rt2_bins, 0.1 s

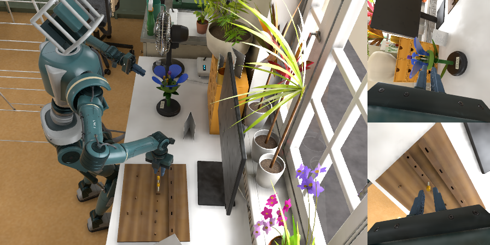R 249 -465 847, 0 0 -100, 67 -74 0, 22. L 402 109 946, 55 -80 -24, -14 20 -97, 11. Base. Camera -127 -1315 2111, 35 61 -71, 89 -44 6

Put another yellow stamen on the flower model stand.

0 128 129 125 128 128 128 205 128 128 128 128 128 128 229 128 128 128
